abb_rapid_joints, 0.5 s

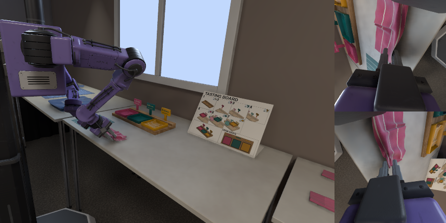R joints 90 3 33 124 -141 -87 75, 334 -36 30, 61 19 -77, 73 23 64, 15. L joints 26 35 83 125 -60 127 154, 292 95 29, 61 19 -77, -73 -23 -64, 16. Torso joints 846. Base. Camera 87 -959 473, 51 81 -29, 85 -51 8
T_ROB_R: MoveAbsJ [89.8,2.9,33.2,123.9,-140.5,-86.8,74.8], vmax, fine, tool0;
T_ROB_R: g_MoveTo 15.1;
T_ROB_L: MoveAbsJ [26.5,35.0,83.4,124.5,-60.1,127.2,153.6], vmax, fine, tool0;
T_ROB_L: g_MoveTo 16.2;
Set_torso [845.8];
Set_base [0.0,0.0,0.0];

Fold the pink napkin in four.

T_ROB_R: MoveAbsJ [97.9,5.5,36.9,130.4,-132.4,-79.0,67.9], vmax, fine, tool0;
T_ROB_L: MoveAbsJ [28.1,37.5,86.4,133.5,-53.9,132.9,148.0], vmax, fine, tool0;
T_ROB_L: g_MoveTo 21.3;
